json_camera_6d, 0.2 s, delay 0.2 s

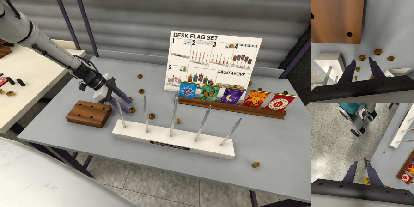R 425 164 147, 0 67 74, -8 -74 67, 38. L -129 12 691, 57 54 62, -1 -75 66, 51. Base. Head 25 48. Camera 558, 0 -67 -74
{"right": {"position": [0.425, 0.164, 0.147], "rotation": [-0.997, 0.058, -0.058, -0.082, -0.741, 0.666], "gripper": 0.038}, "left": {"position": [-0.129, 0.012, 0.691], "rotation": [-0.822, 0.382, 0.422, -0.009, -0.750, 0.661], "gripper": 0.051}, "base": [0.000, 0.000, 0.000], "head": [0.436, 0.836]}

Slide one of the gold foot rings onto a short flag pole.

{"right": {"position": [0.425, 0.164, 0.147], "rotation": [-0.997, 0.058, -0.058, -0.082, -0.741, 0.666], "gripper": 0.038}, "left": {"position": [-0.125, 0.013, 0.694], "rotation": [-0.819, 0.437, 0.372, -0.093, -0.741, 0.665], "gripper": 0.051}, "base": [0.000, 0.000, 0.000], "head": [0.433, 0.835]}
